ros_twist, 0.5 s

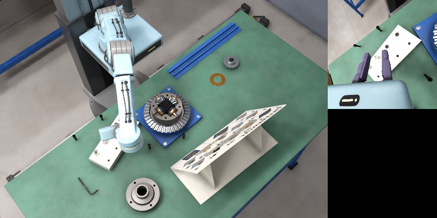R 511 -316 139, -73 10 -68, 31 93 -20, 28. Base. Camera 1176 -578 1453, -39 30 -87, 66 75 -4

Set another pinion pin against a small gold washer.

twist: {linear: {x: -0.020, y: -0.040, z: -0.017}, angular: {x: 0.18, y: 0.28, z: 0.48}}
gripper: {position: 0.031}
cmd_vel: {linear: {x: 0.000, y: 0.000}, angular: {z: 0.000}}
